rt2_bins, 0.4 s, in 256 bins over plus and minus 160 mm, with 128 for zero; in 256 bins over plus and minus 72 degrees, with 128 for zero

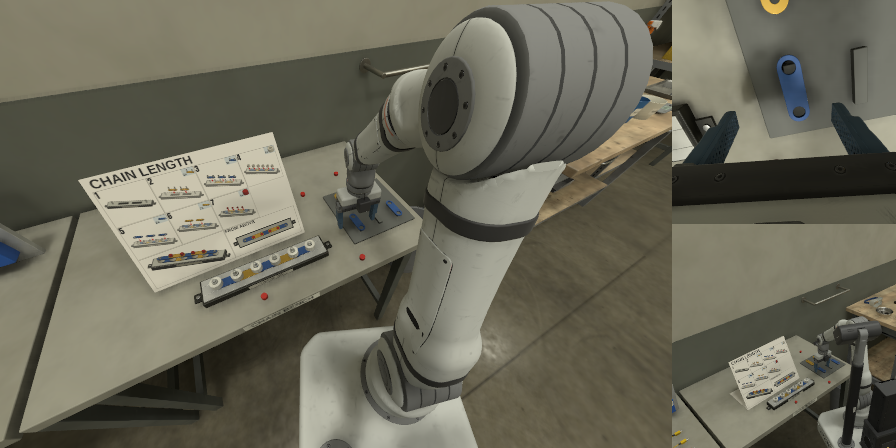R 449 45 913, 0 -1 -100, 25 -97 1, 92. Base. Camera 0 144 1434, 64 -5 -77, -8 -100 0

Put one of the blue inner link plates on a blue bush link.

0 132 126 132 129 128 89 42 128 128 128
